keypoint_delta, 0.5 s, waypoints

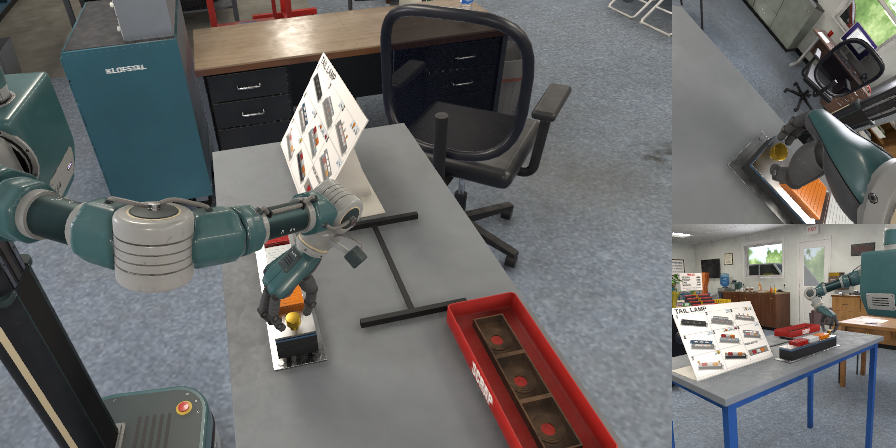R -115 735 672, -1 100 1, -88 0 -48, 38, tips 15 20 124, 23 73 126, 6 74 126, -10 41 65, -22 39 59. Base. Camera 828, -3 62 79, 100 5 0

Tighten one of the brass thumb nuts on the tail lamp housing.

R500500499484500490516500506t500510501i500493500m500491500r500500499l500500499 B500500500
